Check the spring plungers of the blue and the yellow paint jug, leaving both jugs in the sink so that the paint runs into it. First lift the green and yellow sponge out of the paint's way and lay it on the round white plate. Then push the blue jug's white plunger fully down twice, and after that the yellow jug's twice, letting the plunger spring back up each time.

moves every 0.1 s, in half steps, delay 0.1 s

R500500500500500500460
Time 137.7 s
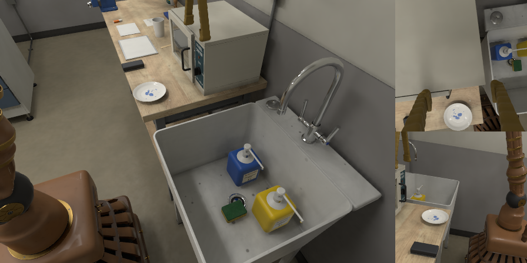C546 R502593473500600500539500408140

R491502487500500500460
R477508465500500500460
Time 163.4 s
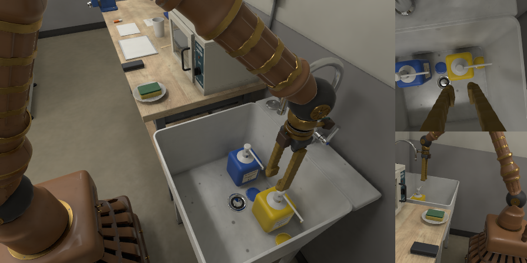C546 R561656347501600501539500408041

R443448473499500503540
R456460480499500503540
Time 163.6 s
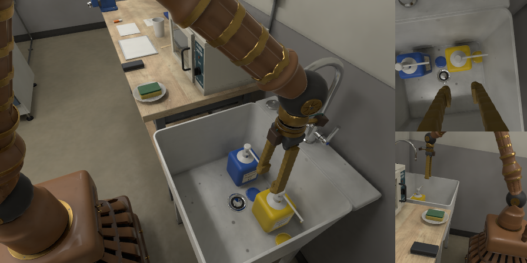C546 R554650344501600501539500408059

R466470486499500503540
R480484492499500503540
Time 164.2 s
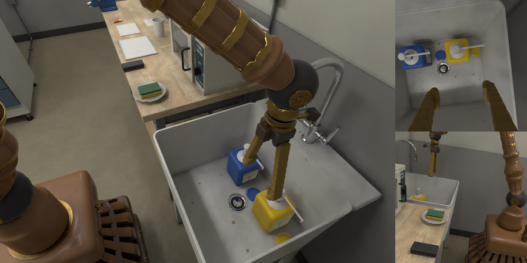C546 R548645341500600500539500408113

hold
hold
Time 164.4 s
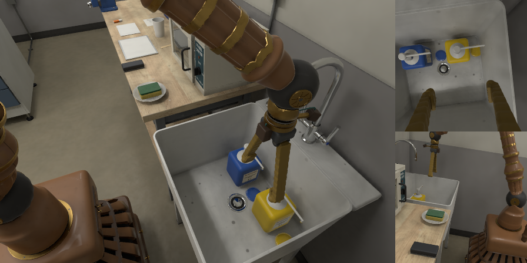C546 R548645341500600500539500408135

hold
hold
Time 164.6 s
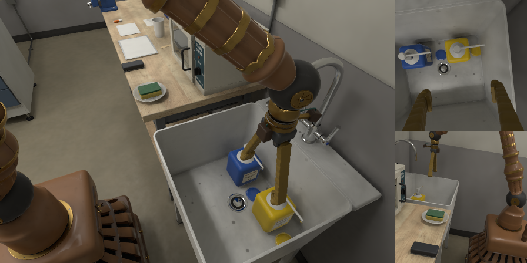C546 R548645341500600500539500408140

hold
hold
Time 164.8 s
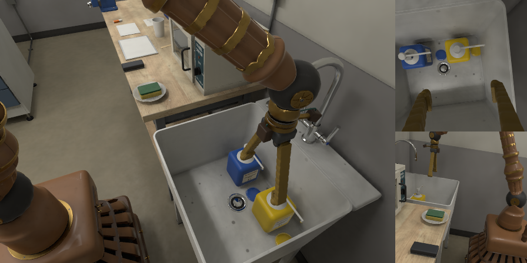C546 R548645341500600500539500408140

hold
hold
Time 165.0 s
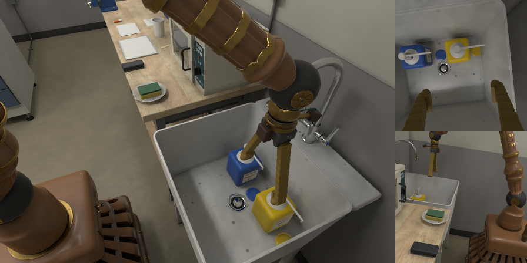C546 R548645341500600500539500408140

hold
hold
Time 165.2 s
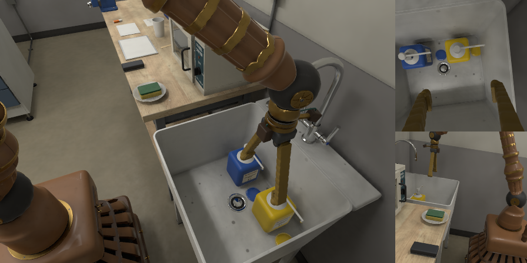C546 R548645341500600500539500408140

hold
hold
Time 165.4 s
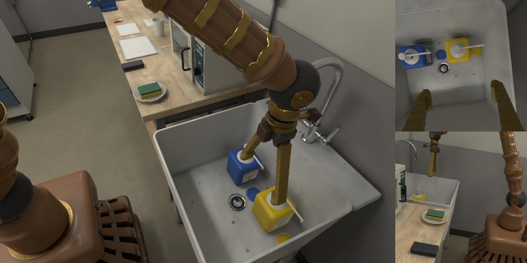C546 R548645341500600500539500408140

hold
hold
